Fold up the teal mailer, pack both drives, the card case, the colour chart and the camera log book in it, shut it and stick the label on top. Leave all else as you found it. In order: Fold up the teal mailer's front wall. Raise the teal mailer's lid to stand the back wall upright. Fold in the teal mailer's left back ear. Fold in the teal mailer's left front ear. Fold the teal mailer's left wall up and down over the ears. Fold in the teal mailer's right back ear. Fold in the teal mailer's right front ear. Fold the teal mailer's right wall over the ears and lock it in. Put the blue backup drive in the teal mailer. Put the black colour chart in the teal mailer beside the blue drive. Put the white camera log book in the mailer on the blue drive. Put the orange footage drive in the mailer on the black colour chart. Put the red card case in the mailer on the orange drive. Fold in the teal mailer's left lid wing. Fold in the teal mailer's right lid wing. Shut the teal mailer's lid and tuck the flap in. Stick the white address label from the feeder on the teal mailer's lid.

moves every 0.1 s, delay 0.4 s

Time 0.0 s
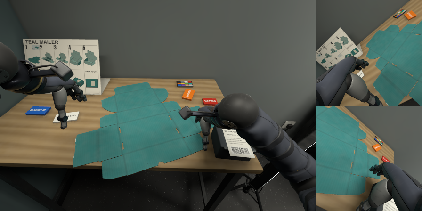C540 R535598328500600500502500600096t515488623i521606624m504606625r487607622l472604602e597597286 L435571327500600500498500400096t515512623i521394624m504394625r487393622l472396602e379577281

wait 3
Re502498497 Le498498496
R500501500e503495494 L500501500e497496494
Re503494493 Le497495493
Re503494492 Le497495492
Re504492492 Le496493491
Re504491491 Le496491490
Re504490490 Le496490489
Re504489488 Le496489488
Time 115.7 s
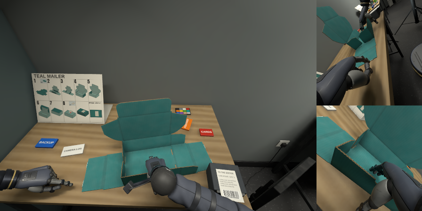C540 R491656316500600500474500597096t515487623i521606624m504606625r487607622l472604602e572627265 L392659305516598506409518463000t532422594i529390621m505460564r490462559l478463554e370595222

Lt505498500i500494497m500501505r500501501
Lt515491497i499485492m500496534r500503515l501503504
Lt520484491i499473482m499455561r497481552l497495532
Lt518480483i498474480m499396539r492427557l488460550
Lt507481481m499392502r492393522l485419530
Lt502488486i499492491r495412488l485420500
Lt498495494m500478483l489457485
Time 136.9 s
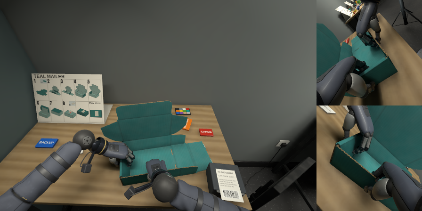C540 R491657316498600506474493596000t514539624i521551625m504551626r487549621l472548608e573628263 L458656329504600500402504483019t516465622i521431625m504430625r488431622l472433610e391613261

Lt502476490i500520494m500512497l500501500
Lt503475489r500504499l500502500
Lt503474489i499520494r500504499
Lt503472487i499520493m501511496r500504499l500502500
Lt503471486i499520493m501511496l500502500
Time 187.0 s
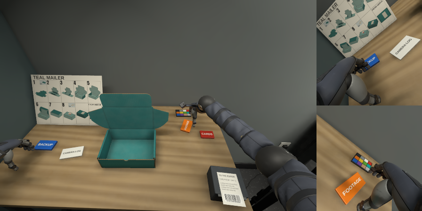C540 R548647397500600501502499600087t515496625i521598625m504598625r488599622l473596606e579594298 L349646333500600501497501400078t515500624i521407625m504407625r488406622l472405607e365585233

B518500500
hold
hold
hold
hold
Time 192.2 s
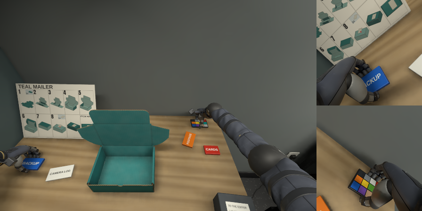C540 R560661400500600500500500600059t516512624i521586626m504586625r488585622l472583609e574594299 L347661335500600500496500400055t516491624i521420625m504423625r488424622l472424609e370595238

R500499499 L500498500t500478497i500511499m500507499l500502500
R500495499 L501494500
R500488499 L502488500i500512498m500508498
R501481498 L503482499
R501479496 L504479498
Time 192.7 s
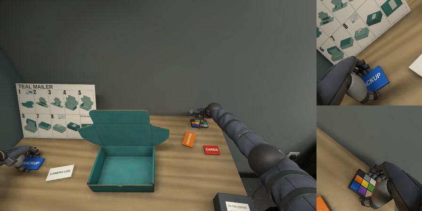C540 R560661400500600500500500600059t515512624i521585625m504586625r488585622l473582609e574594299 L347661335500600500496500400051t516488624i521422625m504422625r487423621l472425609e370595238

R500481495 L505479498500501500500
R499484493 L507481497
R499487489 L511483496500500500500
R499488483 L517484495500499500500
R499489476e526503485 L524484493500499500500
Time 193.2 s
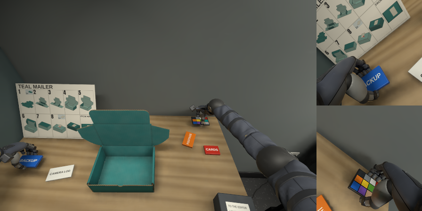C540 R560653398500600500500500600059t515512624i521585625m504586625r488585622l473582609e580594297 L349653334500600500496500400050t516489624i521423625m504423625r487423621l472427609e367590236

R499489471 L531483492500499500500
R498491466 L537483491500499500500
R497491464 L541484491500498500500
R497492463 L543487490
R496492463 L544488490500499499500
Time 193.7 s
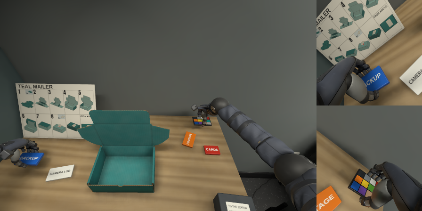C540 R560647389500600500500500600059t515512624i521585625m504586625r488585622l473582609e590595292 L358644331500600500496500400050t516489624i521423625m504423625r487423621l472427609e364583230

R496493464 L545488491499499499500
R496493467 L544491493e500500502
R495494470 L542494495500499500500t499478497
R495495472 L540497496
R495496472 L539499497
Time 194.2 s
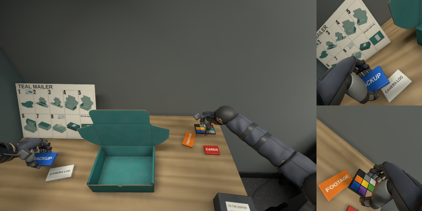C540 R558642370500600500500500600059t515512624i521585625m504586625r488585622l473582609e603598280 L380637326500600500499500400050t516489624i521423625m504423625r487423621l472427609e364583224

R495495472m501493499r499497500 L540500498
R495495472e511496489 L542500498
R495495473 L543500499
R494496474 L545500499
R494496474 L545500499
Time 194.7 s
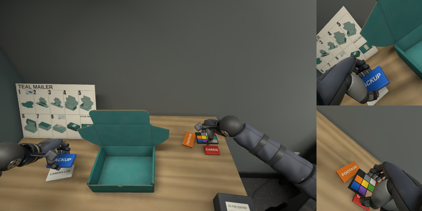C540 R555639354500600500500500600059t515512624i521585625m504586625r488585622l473582609e611598271 L402635324500600500500500400050t515489625i521423625m504423625r487423621l472427609e365585227

R493496475 L544500499
R493496478 L541500498
R492497481 L537500498
R492497484 L533500498
R493498486 L528501499
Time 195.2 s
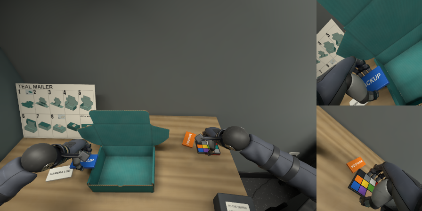C540 R552637339500600500500500600059t515512624i521585625m505585625r487584622l473582609e615597265 L426635323500600500500500400050t515489625i521423625m504423625r487423621l472427609e372598238

R493499488 L523502500
R492500490 L518503500
R490499492 L513508500
R489499493 L510516500
R488500494 L508522499
